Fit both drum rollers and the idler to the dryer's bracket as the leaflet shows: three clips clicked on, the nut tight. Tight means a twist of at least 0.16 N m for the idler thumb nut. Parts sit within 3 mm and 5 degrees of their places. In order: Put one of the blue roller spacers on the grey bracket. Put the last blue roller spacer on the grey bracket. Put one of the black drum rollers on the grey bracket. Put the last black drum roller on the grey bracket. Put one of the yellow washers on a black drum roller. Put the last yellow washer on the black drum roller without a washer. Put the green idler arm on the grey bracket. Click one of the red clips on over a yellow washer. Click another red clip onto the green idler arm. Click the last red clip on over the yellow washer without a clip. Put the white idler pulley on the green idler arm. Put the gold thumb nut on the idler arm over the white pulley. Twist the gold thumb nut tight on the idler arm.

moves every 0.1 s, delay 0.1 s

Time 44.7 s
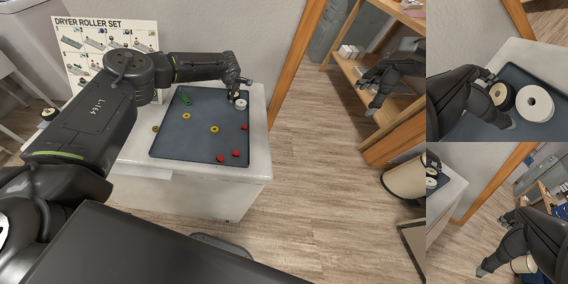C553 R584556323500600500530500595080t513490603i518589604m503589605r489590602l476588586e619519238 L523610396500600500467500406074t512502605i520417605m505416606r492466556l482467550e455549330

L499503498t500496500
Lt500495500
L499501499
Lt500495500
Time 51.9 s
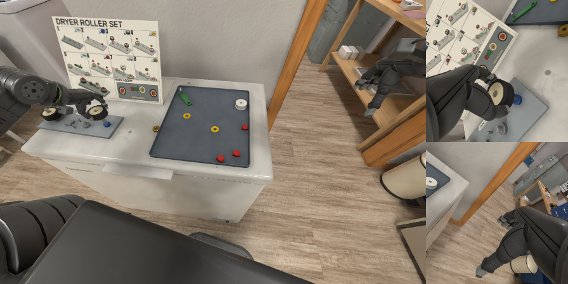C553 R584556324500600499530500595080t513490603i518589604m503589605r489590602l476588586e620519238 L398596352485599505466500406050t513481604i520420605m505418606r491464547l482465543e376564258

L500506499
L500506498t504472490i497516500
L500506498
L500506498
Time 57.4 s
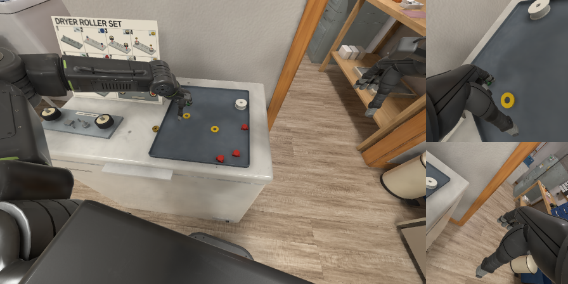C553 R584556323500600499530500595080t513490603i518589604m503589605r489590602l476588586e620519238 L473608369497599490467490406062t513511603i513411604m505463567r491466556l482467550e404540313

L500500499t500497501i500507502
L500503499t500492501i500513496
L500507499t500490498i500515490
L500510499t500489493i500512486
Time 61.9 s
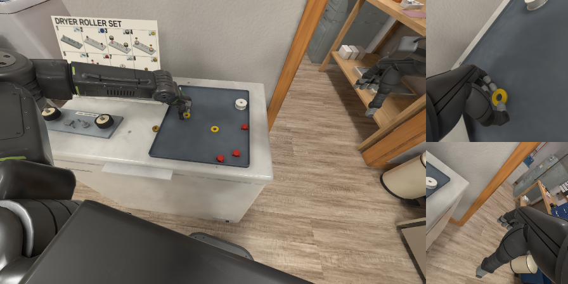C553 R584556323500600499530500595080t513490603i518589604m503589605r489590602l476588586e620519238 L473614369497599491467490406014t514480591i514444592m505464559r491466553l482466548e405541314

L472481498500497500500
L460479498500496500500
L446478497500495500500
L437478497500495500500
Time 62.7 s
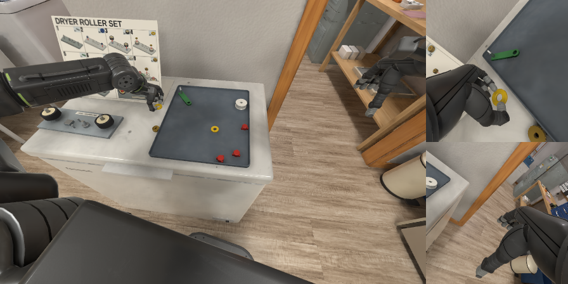C553 R584556323500600499530500595080t513490603i518589604m503589605r489590602l476588586e620519238 L444601368498600491475491404014t514480591i514444592m505464559r491466553l482466548e387545296

L426485496500495501500
L426486497500495501500
L425487497500494501500
L425489497499494501500
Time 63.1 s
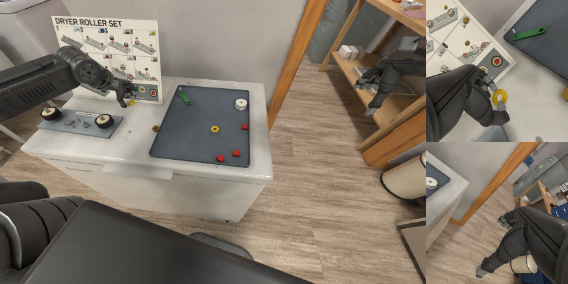C553 R584556324500600499530500595080t513490603i518589604m503589605r489590602l476588586e620519238 L421596368499600491481491402014t514480591i514444592m505464559r491466553l482466548e380550283

L425490497500494501500e494512481
L425492497500494500500e497512485
L425495497500494500500
L425497497500494501500
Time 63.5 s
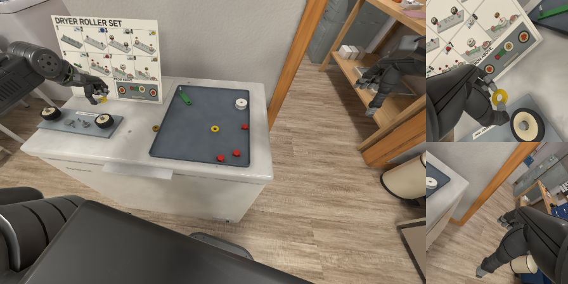C553 R584555324500600499530500595080t513490603i518589604m503589605r489590602l476588586e620519238 L397593367500600491487491401014t514480591i514444592m505464559r491466553l482466548e378554276

L425500496500495501500
L424502496500494501500
L424504496500494501500
L426506496500494501500
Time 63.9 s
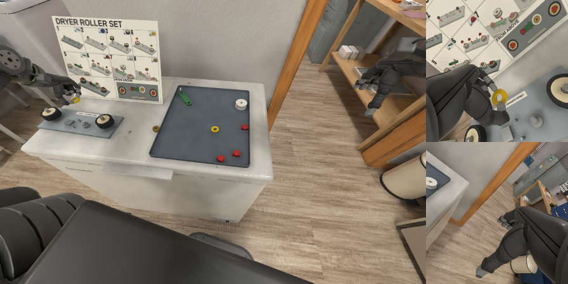C553 R584556324500600499530500595080t513490603i518589604m503589605r489590602l476588586e620519238 L372593366501600490493490401014t514480591i514444592m505464559r491466553l482466548e378555274

L433509496500494502500
L442510497500495502500
L454511498500495502500
L466509499
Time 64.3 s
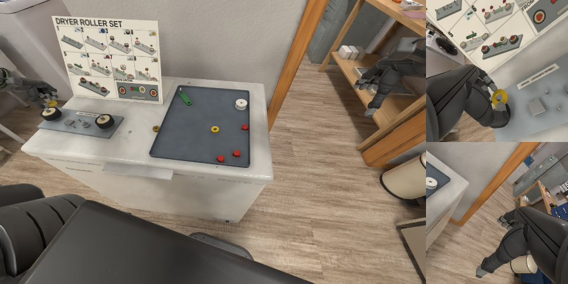C553 R584556324500600500530500595080t513490603i518589604m503589605r489590602l476588586e620519238 L350597365502599490499490401014t514480591i514444592m505464559r491466553l482466548e379552280

L480506500501497502500
L490502500
hold
hold
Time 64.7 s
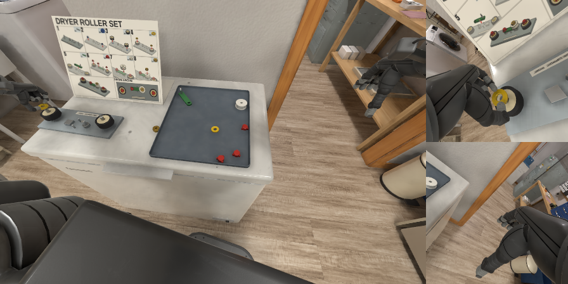C553 R584556324500600499530500595080t513490603i518589604m503589605r489590602l476588586e620519238 L342599365501600490502490401014t514480591i514444592m505464559r491466553l482466548e382549286

hold
hold
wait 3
L502498498
hold
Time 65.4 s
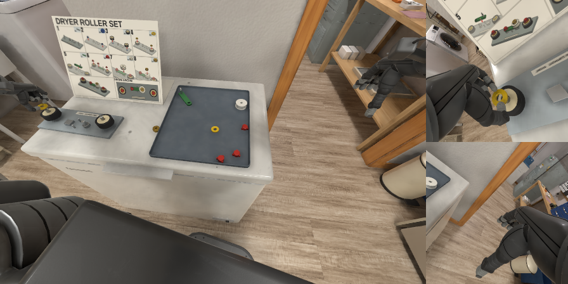C553 R584556324500600499530500595080t513490603i518589604m503589605r489590602l476588586e620519238 L341599365501600490503490401014t514480591i514444592m505464559r491466553l482466548e382549286

hold
hold
hold
L501500499
L501502499
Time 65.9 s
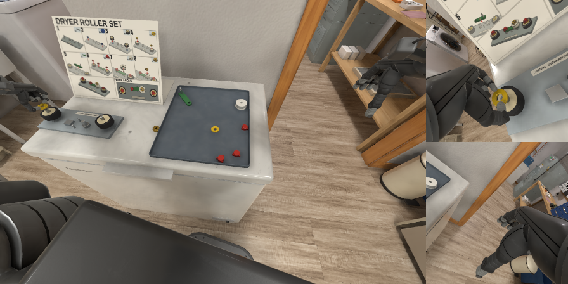C553 R584556324500600499530500595080t513490603i518589604m503589605r489590602l476588586e620519238 L341599365501600490503490401014t514480591i514444592m505464559r491466553l482466548e382550285

L500504499
L500505499
L500505499
L501505499
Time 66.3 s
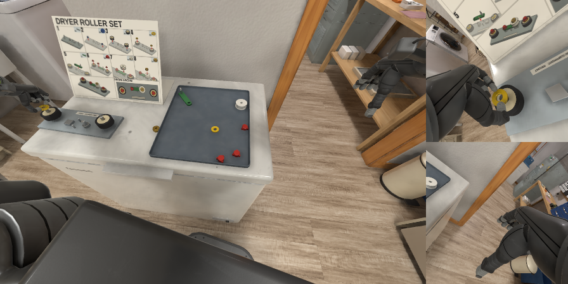C553 R584556324500600499530500595080t513490603i518589604m503589605r489590602l476588586e620519238 L341601365501600490503490401014t514480591i514444592m505464559r491466553l482466548e382550286

L501506499
L501506499
L501506499
L501506498
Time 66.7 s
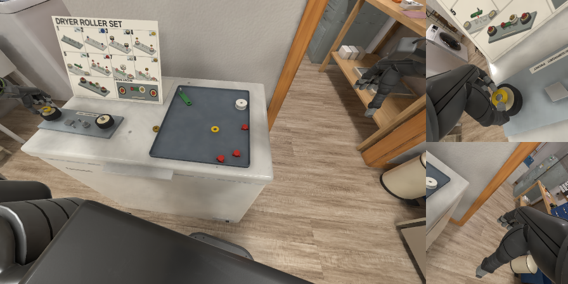C553 R584556324500600499530500595080t513490603i518589604m503589605r489590602l476588586e620519238 L341603366501600490503490401014t514480591i514444592m505464559r491466553l482466548e382550286

L501506498
L500505499
L500504499
hold
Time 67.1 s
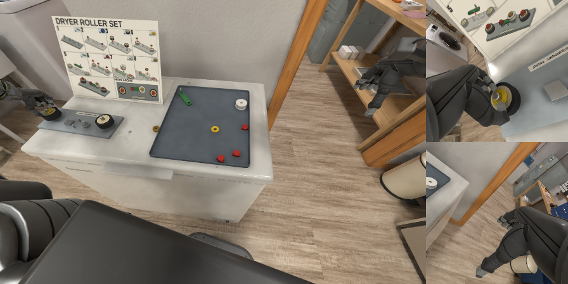C553 R584556324500600499530500595080t513490603i518589604m503589605r489590602l476588586e620519238 L341605366501600490503490401014t514480591i514444592m505464559r491466553l482466548e382550287

hold
hold
hold
L501500499t499499500i500502500
L502498499t500500501i500501500
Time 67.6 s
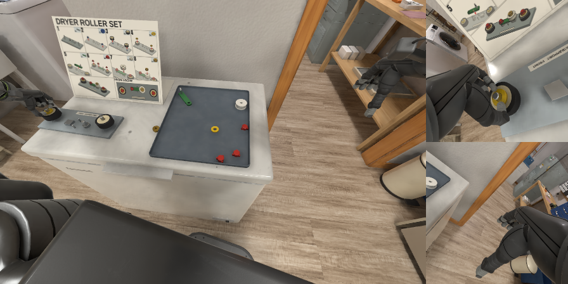C553 R584556324500600500530500595080t513490603i518589604m503589605r489590602l476588586e620519238 L341606366501600491503490400014t514480591i514444592m505464559r491466553l482466548e382550288

L506491498t500501500i500499500
L513484498t500502500i500498500
L530481496500501500500t500503500i500497500
L549482494t499507500i499491500m500500501r500500501l500500501
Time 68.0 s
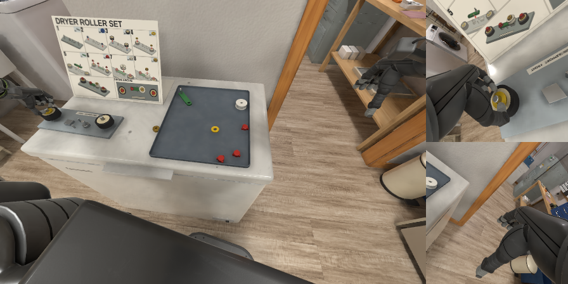C553 R584556324500600499530500595080t513490603i518589604m503589605r489590602l476588586e620519238 L344603365501600490503490401016t514481591i514443592m505464559r491466553l482466548e382550285

L568485492t499505499m500500502r500500502
L580487491m500500502
L587490490m500500502
L591493489r500500501l501500501
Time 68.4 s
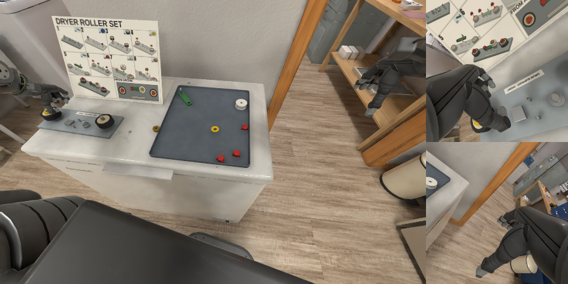C553 R584556324500600499530500595080t513490603i518589604m503589605r489590602l476588586e620519238 L365599364500600490502490401025t513487590i513434592m505464561r491466554l482466549e377555273

L593496489
L593498490500501499500r500501501
L593501490l500501500e503497512
L593503490
